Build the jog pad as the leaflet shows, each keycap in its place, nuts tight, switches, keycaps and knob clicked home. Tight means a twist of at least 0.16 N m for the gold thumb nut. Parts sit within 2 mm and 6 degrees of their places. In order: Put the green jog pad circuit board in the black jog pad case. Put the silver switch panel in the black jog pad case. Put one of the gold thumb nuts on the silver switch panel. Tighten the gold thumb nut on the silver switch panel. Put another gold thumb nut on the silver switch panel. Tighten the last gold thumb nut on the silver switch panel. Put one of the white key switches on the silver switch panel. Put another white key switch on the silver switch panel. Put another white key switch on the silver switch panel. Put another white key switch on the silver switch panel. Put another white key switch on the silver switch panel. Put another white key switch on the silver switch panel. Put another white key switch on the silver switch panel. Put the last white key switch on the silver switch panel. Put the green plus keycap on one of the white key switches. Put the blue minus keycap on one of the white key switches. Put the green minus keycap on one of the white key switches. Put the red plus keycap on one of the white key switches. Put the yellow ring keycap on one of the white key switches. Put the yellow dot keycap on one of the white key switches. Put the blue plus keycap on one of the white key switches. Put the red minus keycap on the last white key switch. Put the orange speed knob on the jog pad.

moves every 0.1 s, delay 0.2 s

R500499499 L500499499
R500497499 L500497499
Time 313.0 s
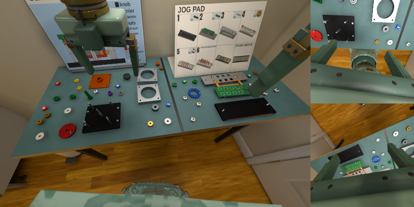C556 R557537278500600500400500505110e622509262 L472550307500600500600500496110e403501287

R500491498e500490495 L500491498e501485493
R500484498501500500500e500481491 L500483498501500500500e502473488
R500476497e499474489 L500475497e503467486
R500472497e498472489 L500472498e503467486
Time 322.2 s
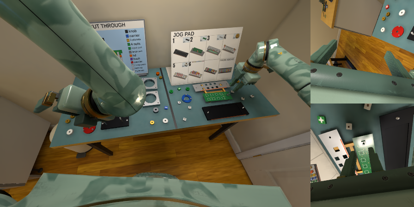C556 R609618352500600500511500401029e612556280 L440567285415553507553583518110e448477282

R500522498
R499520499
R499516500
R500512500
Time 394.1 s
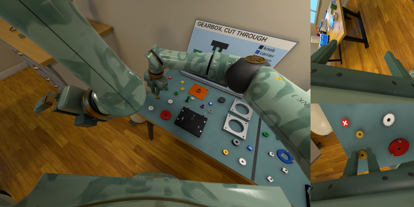C556 R502617344499600502580502440021e561547302 L440567285415553507553583518110e448477282

R550494472499485500500
R550501472499485500500
R551503472499485499500
R550504472499485499500
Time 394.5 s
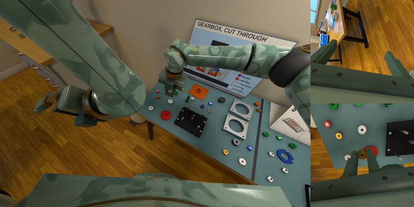C556 R521610334499600502590502457021e584540299 L440567285415553507553583518110e448477282

R550504472499485499500
R550504472500486499500
R550504472500486500500
R550504472499485500500
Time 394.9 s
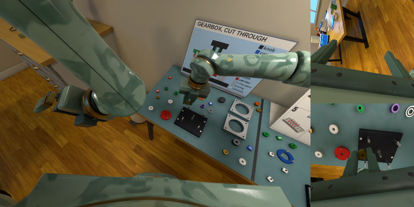C556 R542611322499600501598501478021e605539289 L440567285415553507553583518110e448477282

R550505471499485499500
R548505469500485499500
R546504468500486499500e531496452
R546504467500486499500e527497449
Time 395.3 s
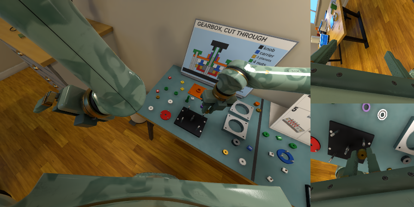C556 R563613310499600501600501499021e622537273 L440567285415553507553583518110e448477282

R545504465499485500500e524498445
R543505464500485500500
R542505463500485499500
R542504460500485499500
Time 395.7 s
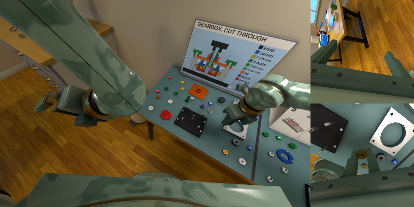C556 R582615297499600501598501520021e634536251 L440567285415553507553583518110e448477282

R541504459500486499500
R540505459500486499500
R539505459499485499500
R539504459500485499500
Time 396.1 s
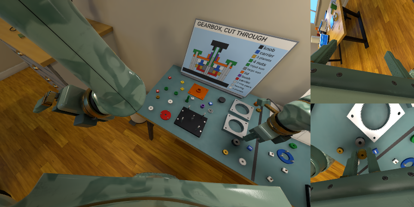C556 R599616280499600501591500540021e638539223 L440567285415553507553583518110e448477282

R539504459500486499500e482499443
R540504458500486499500
R539504458500486499500
R539504459500485499500
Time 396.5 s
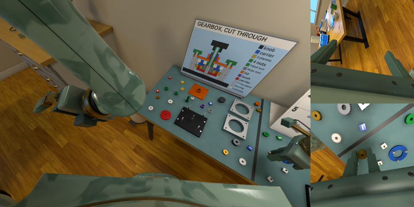C556 R615618263499600501581500559021e633539196 L440567285415553507553583518110e448477282

R538505459500485499500e480490469
R537505461500486499500
R534507464500487499500
R529509470500489499500
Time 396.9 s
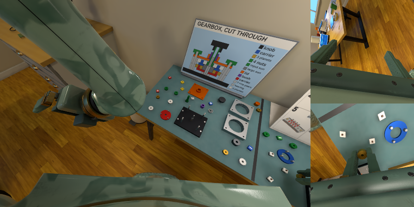C556 R632620246499600501566500575021e624535180 L440567285415553507553583518110e448476282

R519510481
R508509491
R502505497
Re500502500
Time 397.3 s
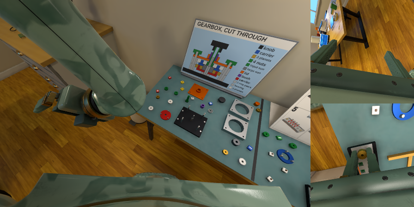C556 R643623233500600501554500584021e620532174 L440567285415553507553583518110e448477282

hold
R499499500500499500500
hold
R500500500500500500500
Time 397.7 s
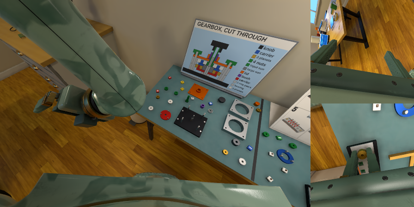C556 R644625232500600500554500584021e620533174 L440567285415553507553583518110e448477282

hold
R501504499
R503508498499501500500
R503509498
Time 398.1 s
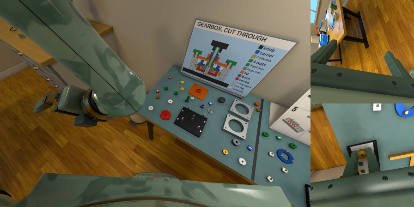C556 R644625232500600500554500584021e620533174 L440567285415553507553583518110e448477282

R502507499e501506501
R501505500
R500504500
hold
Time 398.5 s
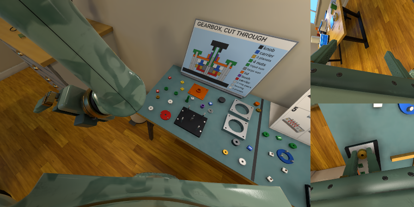C556 R645629232500600499555501584021e621535175 L440567285415553507553583518110e448477282

hold
hold
R500500500500522500504
R501501500500544501500e494515493
